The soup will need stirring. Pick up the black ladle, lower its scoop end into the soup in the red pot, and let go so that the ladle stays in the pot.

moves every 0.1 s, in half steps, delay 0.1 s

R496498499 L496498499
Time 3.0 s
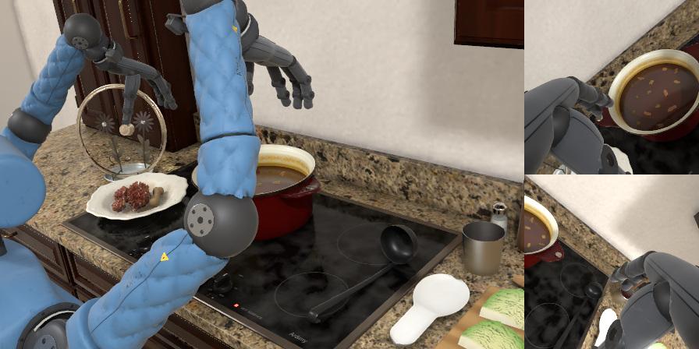C524 R491571473500600500569500573096t517487622i529606624m506607625r482607621e473586411 L423591556500600500431500427096t517513622i529394623m506393625r482393621e352594561

R503502500499508504500t500504501i500496501m500495500r500495500
R513510502499520512500t500505501i499495501e499498504
R527526504501532520500t500510501i499490501m500490500r501490500 L498498499
R538542502501544526500t500513501i499488500m500488500r501489500e506508502
R548560502498552528500t500514500i499488500m500488500r501488500
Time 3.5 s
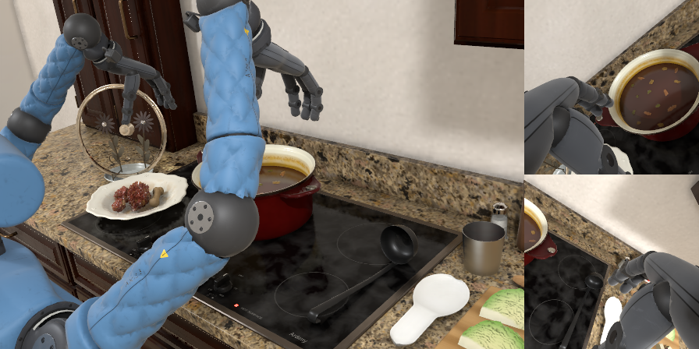C524 R495576474488599501581509559086t517495623i528597625m506599625r483599621e474586411 L423591556500600500431500427096t517513622i529394623m506393625r482393621e352594561

R549570500497554525500t500512500i499489500m500488500r501489500e517522500
R545584502497554522500t500512500i499488500m500488500r501488500
R542594503498554520500t500514500i499488500m500488500r501488500
R539604503497556518500t500513500i499489500m500488500r501488500e525538489
R538612502495556514500t500506500i500497500e516528482
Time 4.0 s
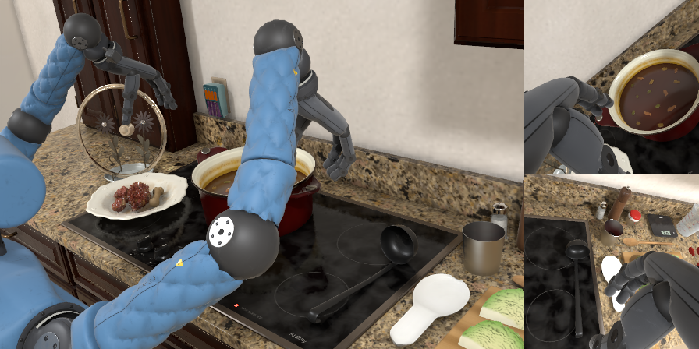C524 R508600476468594510594531510047t517516624i526578625m506580625r484580621e479593410 L423591556500600500431500427096t517513622i529394623m506393625r482393621e352594561

R531614498495556511500t500506499i500495499m500498499r501494500
R524612497494554508500t500499500i500497500m500498500r500498500e519536494
R518614503493552507500t500502500i500496500m500496500r500497500
R512616504492552504500t500508499i500496500m500496500
R505608506493548503500t502521495i499489498m500493499
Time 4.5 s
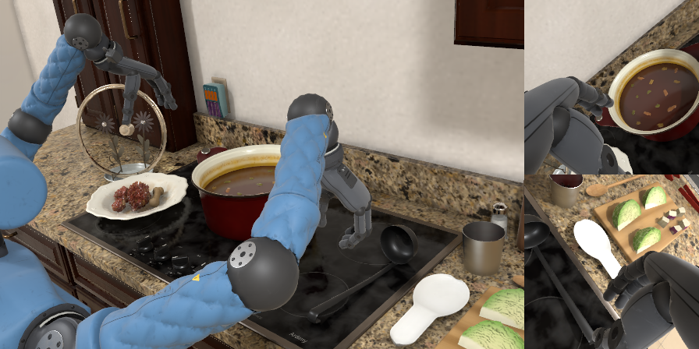C524 R516633477467592522583539460034t517521623i526572625m506572624r485572621e484603406 L423591556500600500431500427096t517513622i529394623m506393625r482393621e352595561

R499594509494542501500t500501500i500498500m500499500e513524516
R493576510493534500500t499494501i500502500
R489556509496524499500
R491534506498514499500
R496510502498506499500
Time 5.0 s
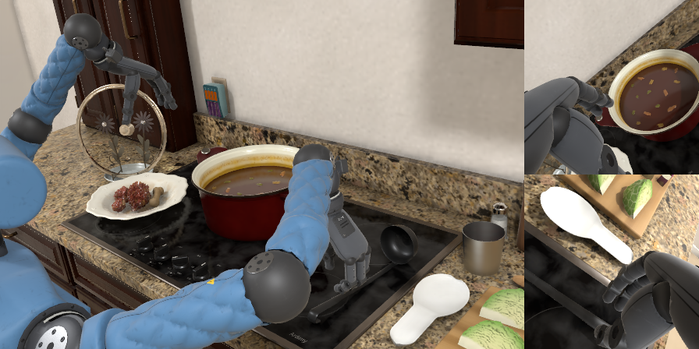C524 R516656479475593526565536433029t517524623i526570624m506570624r485571621e488610408 L423591556500600500431500427096t517513622i529394623m506393625r482393621e352595561

R497498500
hold
hold
hold
hold
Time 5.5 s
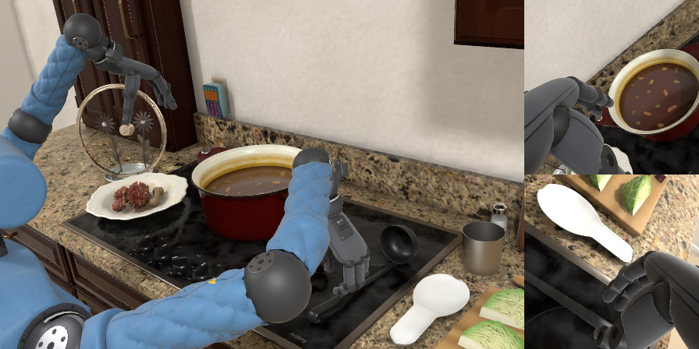C524 R516656479476593526564536432030t517524623i526570624m506570624r485571621e488611409 L423591556500600500431500427096t517513622i529394623m506393625r482393621e352595561

R496494499
R494494498
hold
hold
R497496500
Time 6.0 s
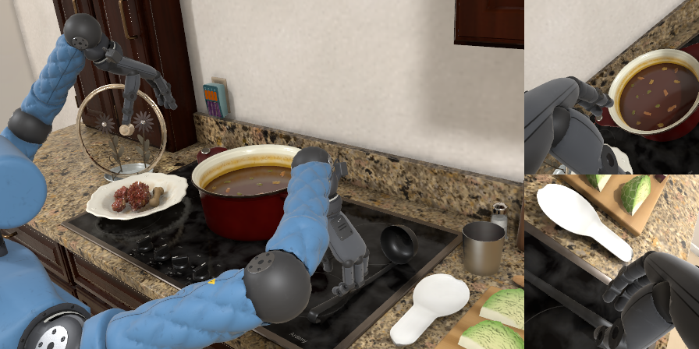C524 R515656479476593526564536432030t517524623i526570624m506570624r485571621e488611409 L423591556500600500431500427096t517513622i529394623m506393625r482393621e352595561

R497498500
R500514500
R503530500
R500538503
R495538504502500501500
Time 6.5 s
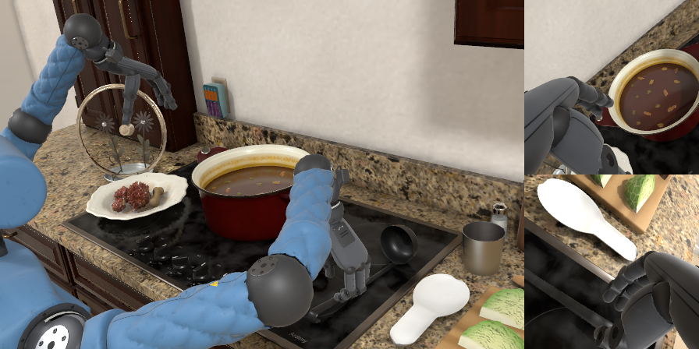C524 R516661479476593526564536432030t517524623i526570624m506570624r485571621e489612409 L423591556500600500431500427096t517513622i529394623m506393625r482393621e352595561

R491534506
R491530509500500500500e502504511
R493522507
R492510504
hold
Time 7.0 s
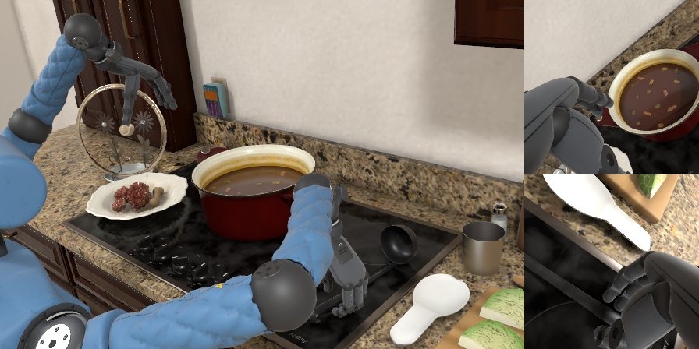C524 R515670481475593526564536432030t517524623i526570624m506570624r485571621e489615410 L423591556500600500431500427096t517513622i529394623m506393625r482393621e352595561

R497498500
Rt500502500i500499500m500498500r500497500
Rt500504500i500497500m500495500r500495500
Rr500495500
Rt500504500i500497500m500495500r500495500
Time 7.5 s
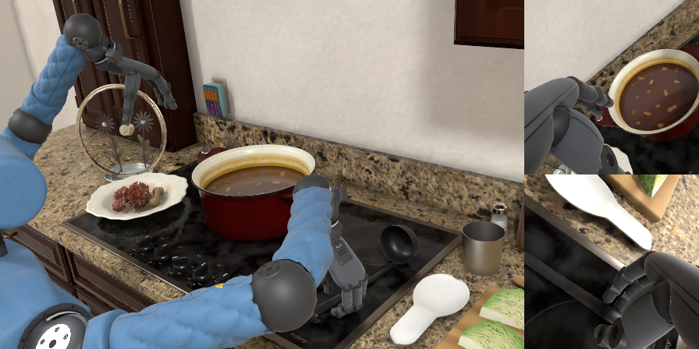C524 R514670481475593526564536432025t517526623i525568624m506567624r486567621e490615410 L423591556500600500431500427096t517513622i529394623m506393625r482393621e352595561

Ri500497500m500495500r500495500
Rt500503500i500497500m500495500r500494500
Rt500503500i500497500m500495500r501494500
Rt500503500i500497500m500495500r501494500
Rt500503500i500497500m500495500r501494500
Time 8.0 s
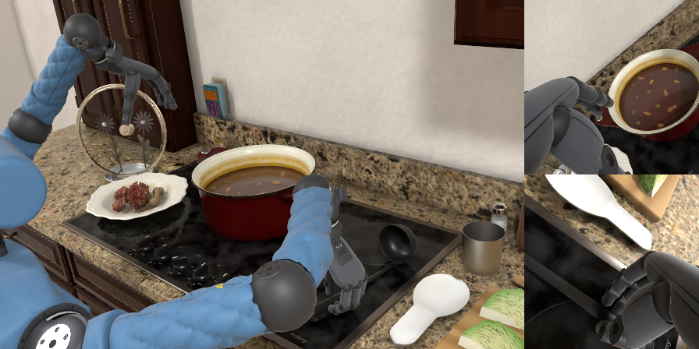C524 R514670481475593526564536432015t517530623i525564624m506560625r486559621e490615410 L423591556500600500431500427096t517513622i529394623m506393625r482393621e352595561

Rt500503500i500497500m500495500r501494500
Rt500499500i500497500m500500499r500495499
Ri500496500
Rm500502500
Ri500496500r500499500
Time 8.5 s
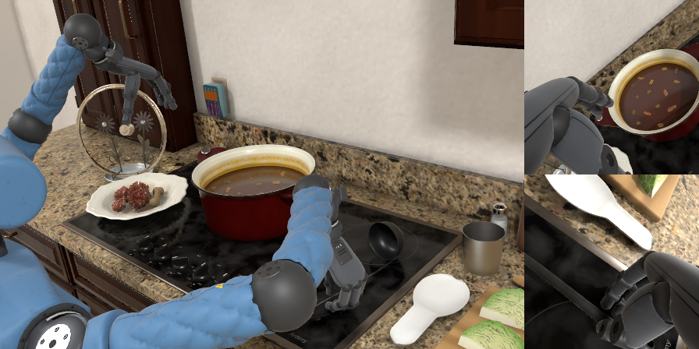C524 R514670481475593526564536432011t517530623i525559624m506557624r487552621e490615410 L423591556500600500431500427096t517513622i529394623m506393625r482393621e352595561

Ri500496500m500501500
Ri500496500m500501500
Ri500496500
Rt500501500r500501500
Rt501513497i500495498m500497499
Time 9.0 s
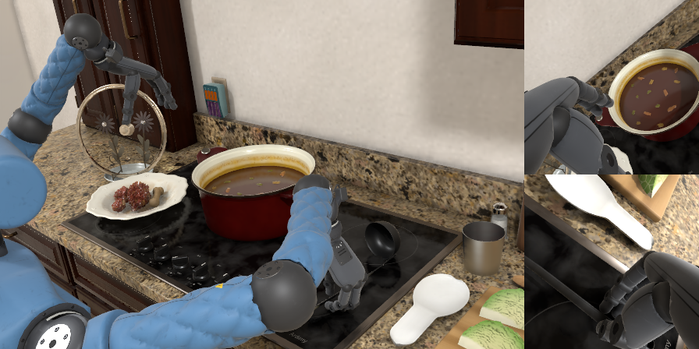C524 R514670481475593526564536432010t517530623i524554624m506559624r487551621e490615410 L423591556500600500431500427096t517513622i529394623m506393625r482393621e352595561

Rt500503500i500498500m500498500r500500501
Rt500502501i500500501m500496501r500499500
Rt500497501i500501501m500496501r500499500
Ri500501500m500495500
Rt501511497i499493497m500498498r500496500
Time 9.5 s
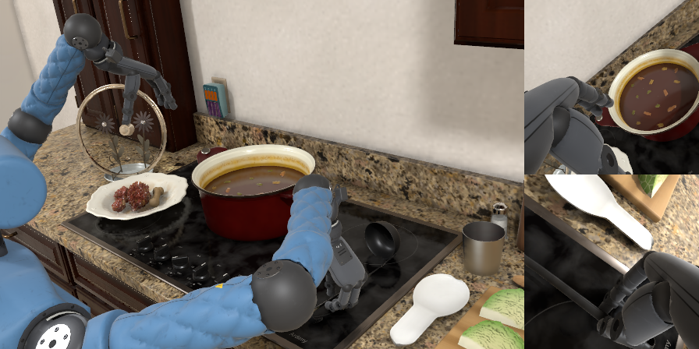C524 R514670481475593526564536432004t517533624i524553625m506554625r487552621e490615410 L423591556500600500431500427096t517513622i529394623m506393625r482393621e352595561

Rt503524492i499486495m500496497r500500499
Rt504533485i498480491m500493495r500494498
Rt504531486r501493497
Ri498480490r500494497
Rm500493497r501493497
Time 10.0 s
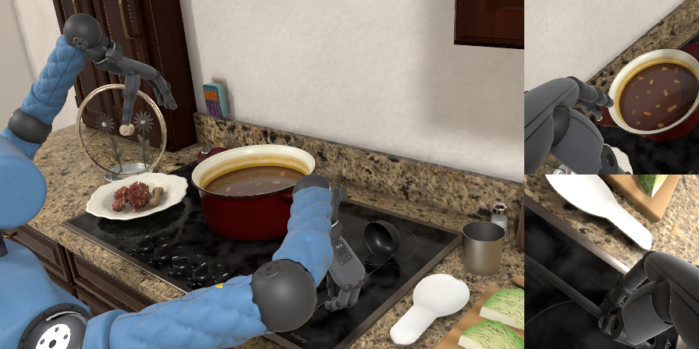C524 R514670481475593526564537433000t516537623i524551625m506552623r487551622e490615410 L423591556500600500431500427096t517513622i529394623m506393625r482393621e352595561

R498492499508502506500
R500488497515506513500m500494497
R501484496519508518500
R501480496524510522500
R501480496524512525500
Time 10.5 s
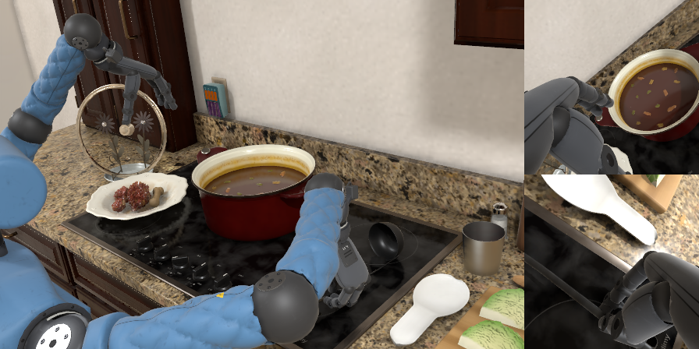C524 R515668482466586539556551435000t516536623i524551625m506551623r487549621e490617406 L423591556500600500431500427096t517513622i529394623m506393625r482393621e352595561

R501478496523510523500
R501476496523510523500
R498476496521512525500
R498474496519512526500i498480490m500497498r500498499
R498472496519512526500
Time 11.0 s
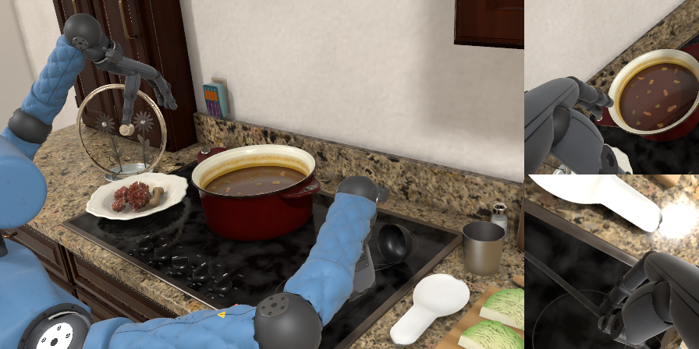C524 R515662481453565559533575443000t517536623i524551625m506550622r487547620e490621399 L423591556500600500431500427096t517513622i529394623m506393625r482393621e352595561

R497466498519512526500
R496458499516512526500e499496502
R493438503511508523500
R487418508506502516500t504530486i498478490m500498500r500500501
R481408516501496508500i498477489r500499500
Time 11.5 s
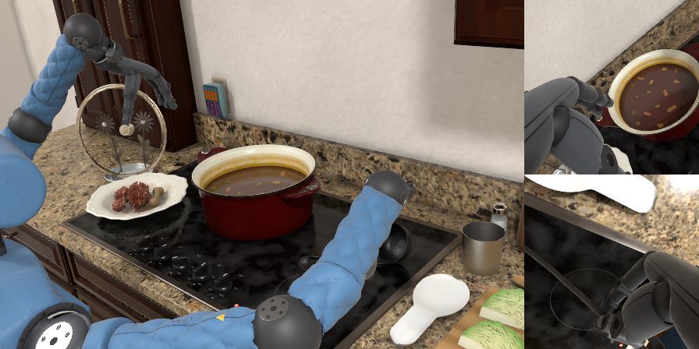C524 R514648482446545572508587452000t517537623i524552625m506549622r488546619e490621398 L423591556500600500431500427096t517513622i529394623m506393625r482393621e352594561

R477400525500492503500
R470402532500490500500
R463408535501488498500e488452558
R458414539503488500500
R452422544503488500500
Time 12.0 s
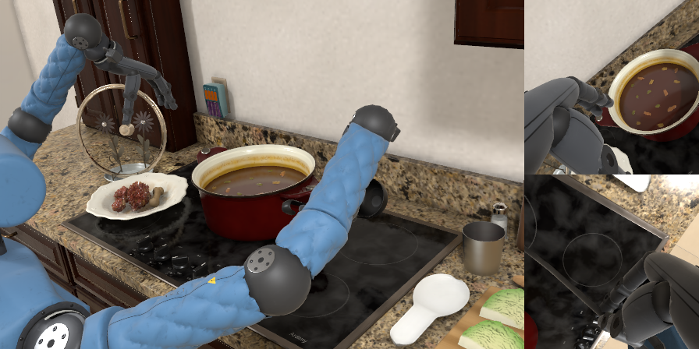C524 R507623489439543566510587452000t518537623i524553626m506550623r488546620e488610411 L423591556500600500431500427096t517513622i529394623m506393625r482393621e352594561

R446432552501486498500
R441442559501486498500e470458570
R446458552501490498500
R455474539501492498500t502529486i498476488r500498499
R474486519
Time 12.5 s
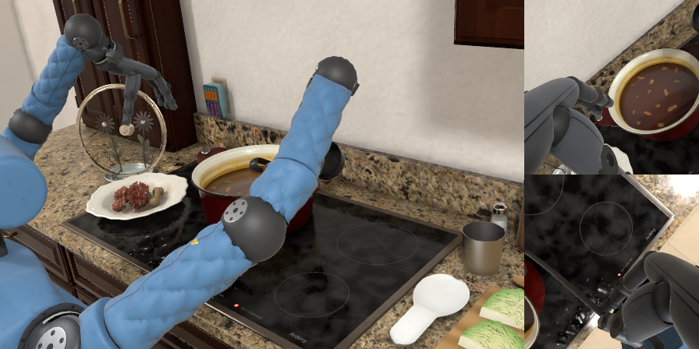C524 R492608503432544559516587454000t518537623i524553626m506550623r488545620e481599428 L423591556500600500431500427096t517513622i529394623m506393625r482393621e352595561

R490496503
hold
R498498499
R497496500503500500500
R493496503
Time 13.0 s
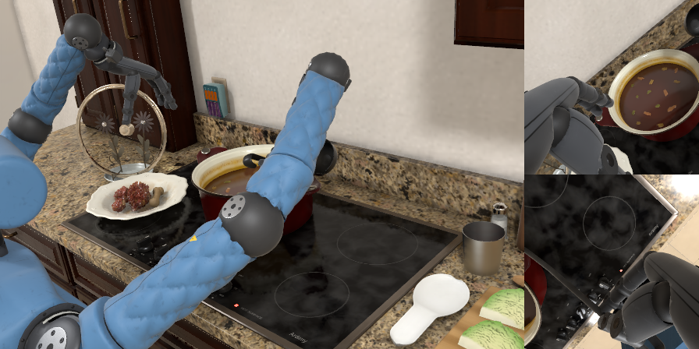C524 R490607505431543558516587454000t518537623i524553626m506550623r488545619e481598430 L423591556500600500431500427096t517513622i529394623m506393625r482393621e352595561

R474496516503502502500
R451494534504502505500
R434488551501504508500e489492529
R423484563500506514500t501529486i498475487m500499499r500499500
R418484567497506518500
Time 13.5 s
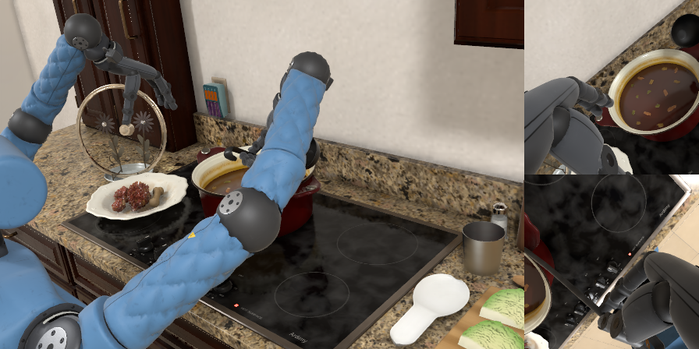C524 R479606514430538560510589455000t518537623i524553626m506550623r488545619e480598432 L423591556500600500431500427096t517513622i529394623m506393625r482393621e352595561

R420488568494506518500
R425496572489506522500e468500576
R431506573485508524500
R443528570483508524500
R458548563480506525500
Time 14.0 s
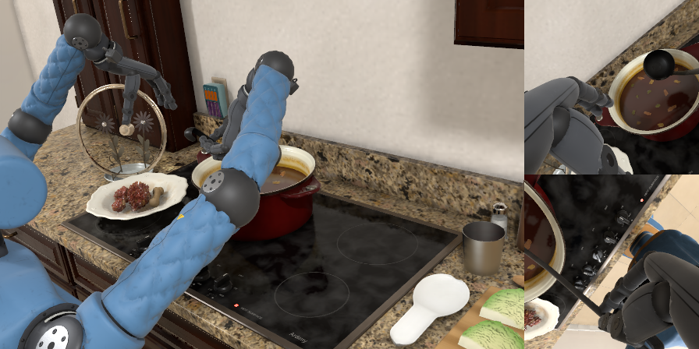C524 R458606534427531561488583445000t517537623i524552625m506550622r488546620e472597449 L423591556500600500431500427096t517513622i529394623m506393625r482393621e352595561

R476560544483506520500
R489564526489504512500m500499500r500497498
R499562512494502505500
R502556504496500502500
R501552498
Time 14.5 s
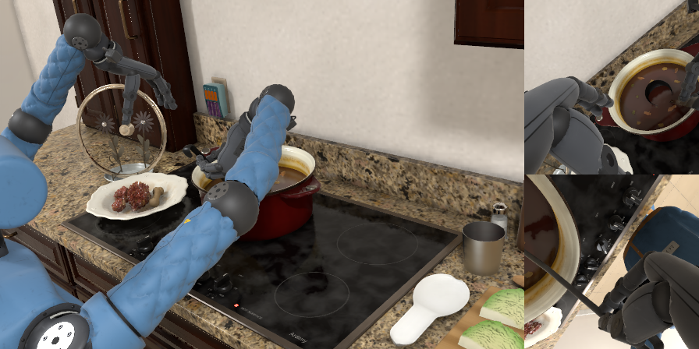C524 R454623544425528560475572435000t517537623i524552625m506550623r488546620e470608462 L423591556500600500431500427096t517513622i529394623m506393625r482393621e352595561

R498550496
R498538496
R498526496
R498516496500500500500
R497510498
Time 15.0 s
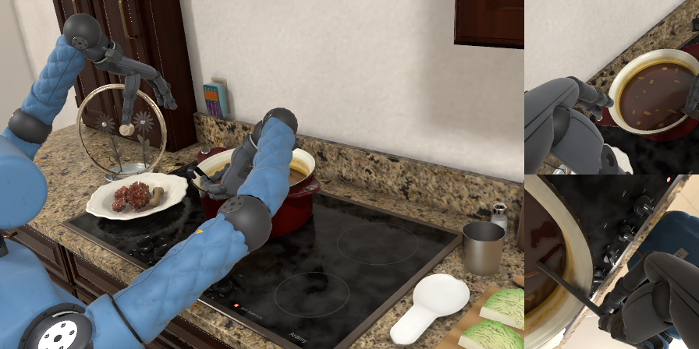C524 R454634544425528560475571435000t517537623i524552625m506551623r487546620e475614459 L423591556500600500431500427096t517513622i529394623m506393625r482393621e352595561

hold
hold
R500498497
hold
R497498498
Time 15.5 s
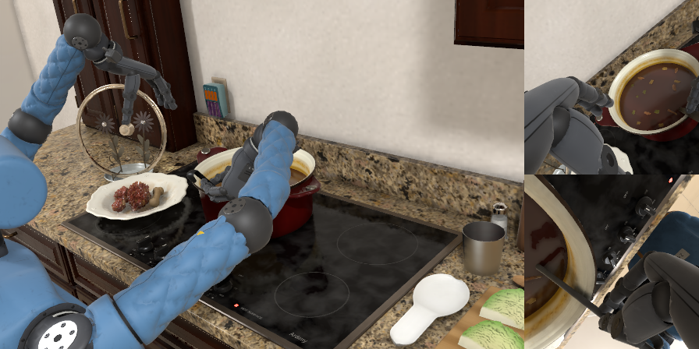C524 R454635544425528560475571435000t517537623i524552625m506551623r487547620e476615459 L423591556500600500431500427096t517513622i529394623m506393625r482393621e352595561

hold
hold
hold
hold
hold
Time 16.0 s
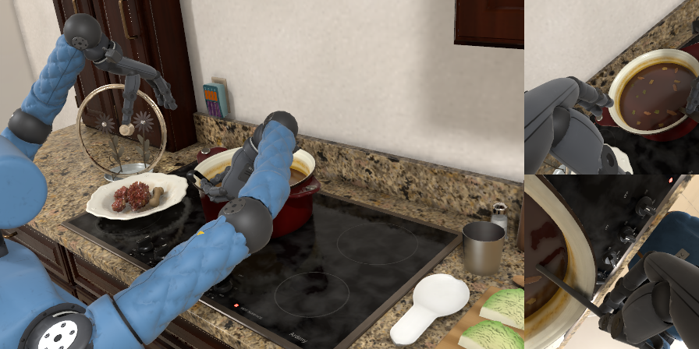C524 R454635544425528560475571435000t517537623i524552625m506551623r487547620e476615459 L423591556500600500431500427096t517513622i529394623m506393625r482393621e352595561

Rt501523490i498480490m500499500r500496498
Rt500509497i499492497r500499499
Rt500499500i500501500m500501500r500501500
Rt500499500i500501500
Rt500499500i500502500m500502500r500502500
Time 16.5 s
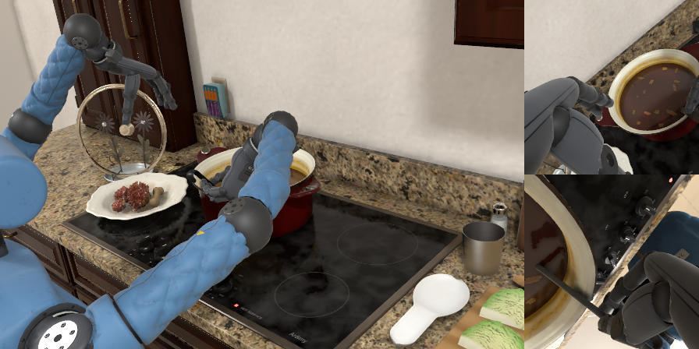C524 R454635544425528560475571435001t517535623i524553625m506551623r487548620e476615459 L423591556500600500431500427096t517513622i529394623m506393625r482393621e352595561

Rt500499500i500502500m500503500r500503500
Rt500496499i501508500m500506500r499506500
Rt500490500i501509498m500512501r499512500
Ri501513499m500512501r499517501
Rt500495501i501508500m500509501r499513500
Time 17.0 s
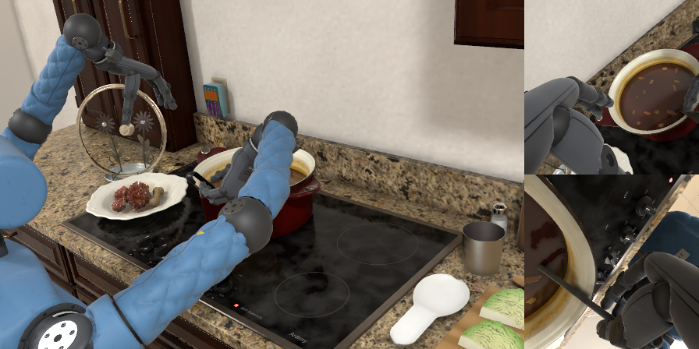C524 R454635544425528560475571435016t517529623i525561624m506561624r486557620e476615459 L423591556500600500431500427096t517513622i529394623m506393625r482393621e352595561

Rr499507500
hold
Rm500501500
hold
R500498497t500499500m500501500r500501500
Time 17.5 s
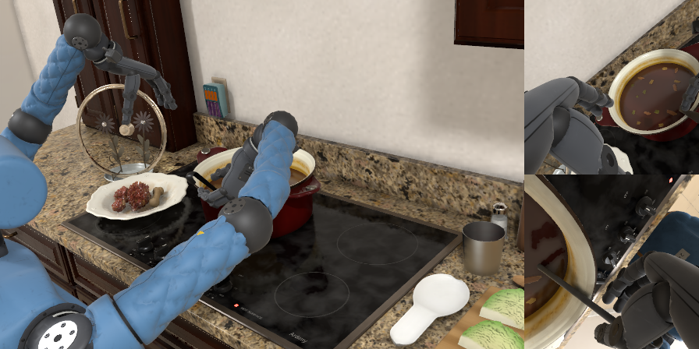C524 R454635544425528560475571435025t517526624i525568625m506567625r486567621e476615459 L423591556500600500431500427096t517513622i529394623m506393625r482393621e352595561

R506494492
R512490484i500501500m500501500r500502500
R523484475t500498500i500503500m500503500r500503500
R533478464t500499500i500501500m500501500r500501500
R538464451497500493500t500494500i501506500m500506500r500505500
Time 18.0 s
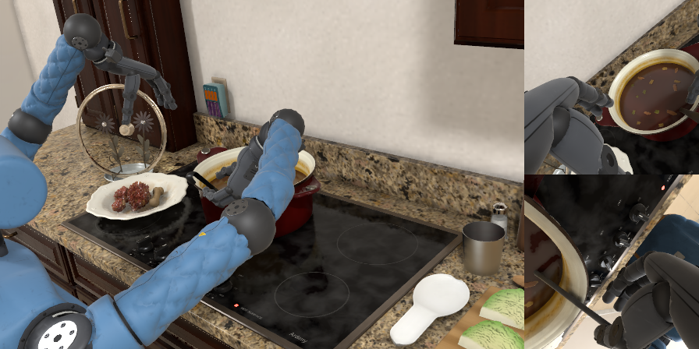C524 R459633541425528560475571435029t517524624i526570625m506570625r485570621e477614457 L423591556500600500431500427096t517513622i529394623m506393625r482393621e352595561

R536452442495500487500t500499500i500501500m500501500r500501500
R519446445493500478500t500494500i501506500m500506500r499506500
R503448451493500473500t500499500i500501500m500501500r500501500
R491450454492500470500t500494500i501506500m500506500r499506500
R482450453490500469500t500499500i500500499m500501500r500501500e481446474
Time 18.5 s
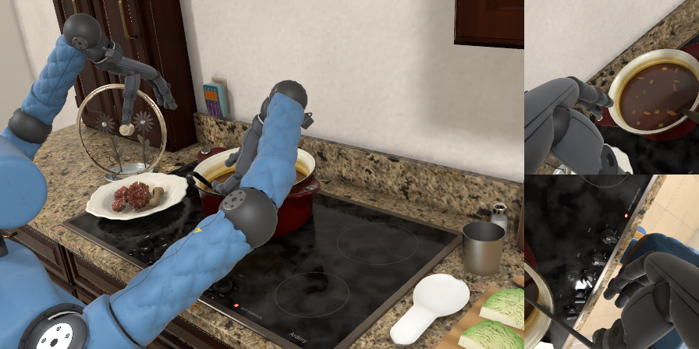C524 R466621527432545558488571431038t517520624i526574625m506574625r485575621e478605448 L423591556500600500431500427096t517513622i529394623m506393625r482393621e352595561

R475450453490500469500t500494500i501505500m500505500r500506500
R471452455491500471500t500499500i500501500m500501500r500501500
R472460463492500477500t500494500i501506500m500505500r500505500
R477470474494498481500
R486484485
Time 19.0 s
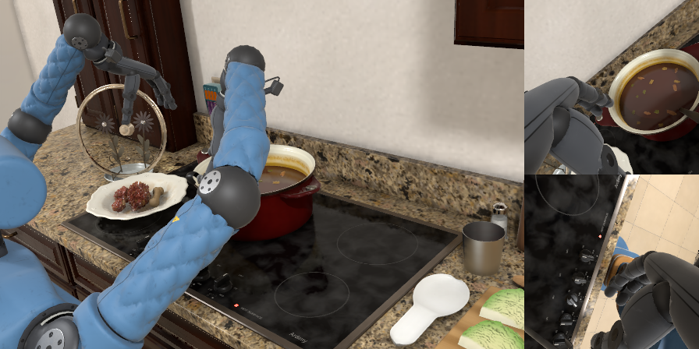C524 R460610515447565554506567426049t516514624i527580625m506580625r484580621e473592439 L423591556500600500431500427096t517513622i529394623m506393625r482393621e352595561

hold
R498498496
R497498498500500500500
hold
hold
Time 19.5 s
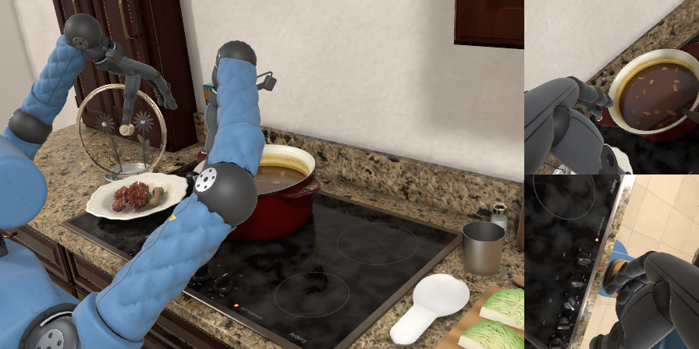C524 R459609514448567553509566425054t516512624i527582624m506582625r484582621e472590438 L423591556500600500431500427096t517513622i529394623m506393625r482393621e352595561

hold
hold
hold
hold
hold
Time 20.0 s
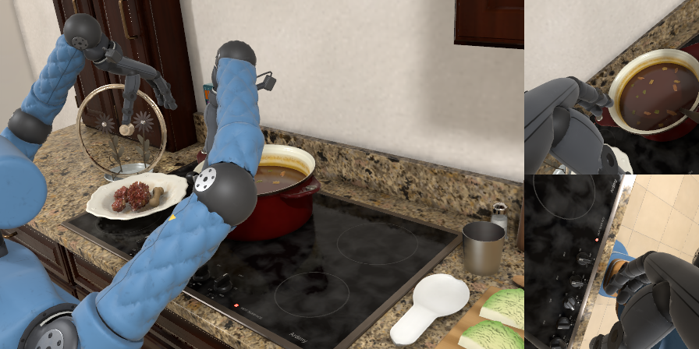C524 R459609514448567553509566425054t516512624i527582624m506582625r484582621e472590438 L423591556500600500431500427096t517513622i529394623m506393625r482393621e352595561

hold
hold
hold
hold
hold
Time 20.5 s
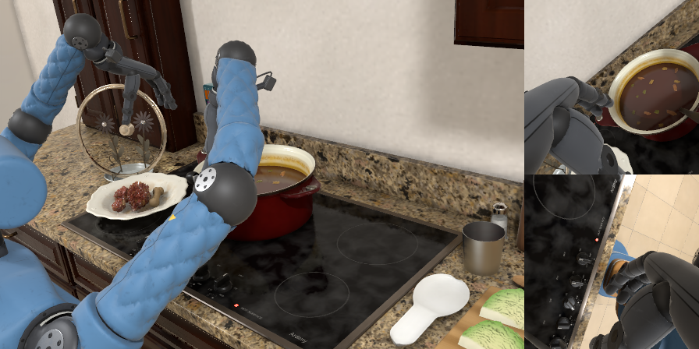C524 R459609514448567553509566425054t516512624i527582624m506582625r484582621e472590438 L423591556500600500431500427096t517513622i529394623m506393625r482393621e352595561

done
